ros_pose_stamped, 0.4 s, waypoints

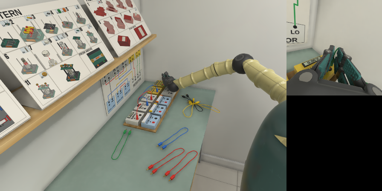R 1113 -450 920, 88 -46 -12, -46 -89 0, 11. Base. Camera 14 616 1647, 69 -52 -51, -63 -77 -6
pose: {position: {x: 1.1131, y: -0.4497, z: 0.9203}, orientation: {x: 0.727, y: -0.178, z: 0.643, w: 0.158}}
gripper: {position: 0.0111}
base: {forward: 0.0000, left: 0.0000, turn_left: 0.000}

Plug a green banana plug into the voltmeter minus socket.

pose: {position: {x: 1.1115, y: -0.4495, z: 0.9196}, orientation: {x: 0.727, y: -0.178, z: 0.643, w: 0.159}}
gripper: {position: 0.0002}
